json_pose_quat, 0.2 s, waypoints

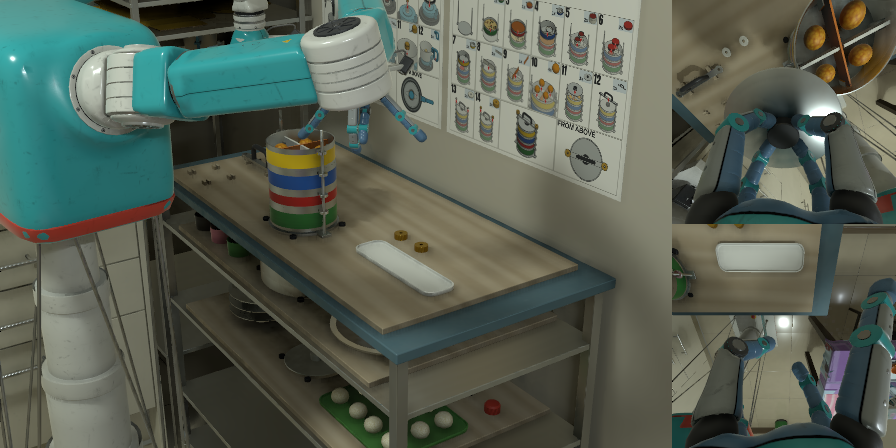R 366 -334 290, 0 0 -100, -77 -64 0, 31, tips 0 -22 123, 96 0 109, 0 22 123, -90 0 114. L 451 113 259, 0 0 -100, 22 -98 0, 28, tips 0 20 122, 21 0 122, 0 -22 122, -21 0 121. Base. Camera -492 -1446 750, 54 74 -39, 80 -60 -2
{"right": {"position": [0.366, -0.334, 0.290], "rotation": [0.002, 0.907, -0.422, 0.002], "gripper": 0.031, "thumb": [0.000, -0.022, 0.123], "index": [0.096, 0.000, 0.109], "middle": [0.000, 0.022, 0.123], "ring": [-0.090, 0.000, 0.114]}, "left": {"position": [0.451, 0.113, 0.259], "rotation": [0.002, -0.994, -0.112, -0.001], "gripper": 0.028, "thumb": [0.000, 0.020, 0.122], "index": [0.021, 0.000, 0.122], "middle": [0.000, -0.022, 0.122], "ring": [-0.021, 0.000, 0.121]}, "base": [0.000, 0.000, 0.000]}

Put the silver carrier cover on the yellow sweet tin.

{"right": {"thumb": [0.000, -0.021, 0.123], "index": [0.095, 0.000, 0.109], "middle": [0.000, 0.023, 0.124], "ring": [-0.094, 0.000, 0.110]}, "left": {"position": [0.441, 0.060, 0.260], "rotation": [0.001, -0.974, -0.228, -0.002], "gripper": 0.013, "thumb": [0.000, 0.010, 0.117], "index": [0.004, 0.000, 0.114], "middle": [0.000, -0.004, 0.113], "ring": [-0.005, 0.000, 0.114]}}
